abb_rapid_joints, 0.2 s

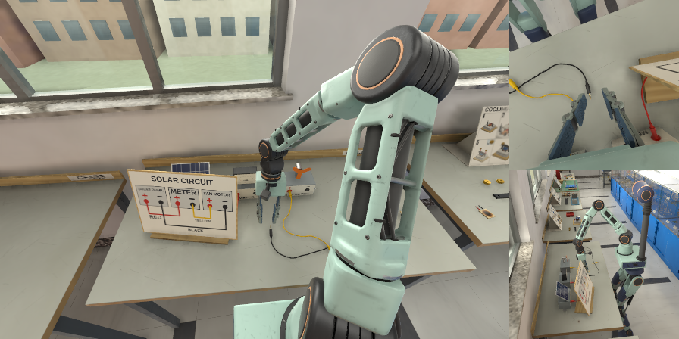R joints 26 38 37 118 -25 46 -148, 387 47 89, -23 5 -97, 9 100 3, 38. Torso joints 390. Base. Camera 1 128 729, 70 -6 -71, -9 -100 0
MoveAbsJ [25.9,38.4,36.7,118.4,-24.9,45.5,-148.2], vmax, fine, tool0;
g_MoveTo 37.9;
Set_torso [390.0];
Set_base [0.0,0.0,0.0];

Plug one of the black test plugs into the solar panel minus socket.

MoveAbsJ [26.7,36.6,36.1,122.2,-25.4,44.7,-147.3], vmax, fine, tool0;
Set_base [0.3,0.0,0.0];
